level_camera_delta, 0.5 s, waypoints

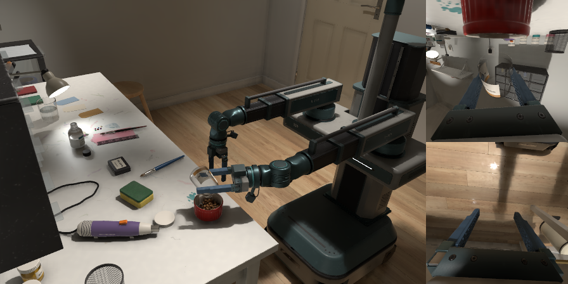R 31 854 1164, 0 100 0, 54 0 -84, 80. L -29 630 812, -99 6 -11, 12 10 -99, 56. Camera 1500, 1 52 85, 100 -1 0

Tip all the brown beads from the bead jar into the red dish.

R500500500500500500500 L499496505477501499490
